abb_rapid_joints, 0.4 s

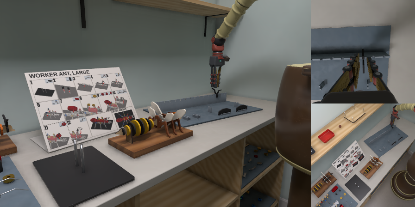R joints 4 47 31 53 0 50 -14, 769 -52 130, 0 0 -100, 18 -98 0, 20. Torso joints 352. Base. Camera -431 849 338, 90 -36 -23, -37 -93 0
MoveAbsJ [4.1,46.5,30.5,53.0,0.0,49.6,-14.2], vmax, fine, tool0;
g_MoveTo 20.0;
Set_torso [352.4];
Set_base [0.0,0.0,0.0];

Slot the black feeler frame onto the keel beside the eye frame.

MoveAbsJ [4.1,47.4,30.6,52.6,0.0,49.0,-14.3], vmax, fine, tool0;
Set_base [0.0,0.1,0.0];
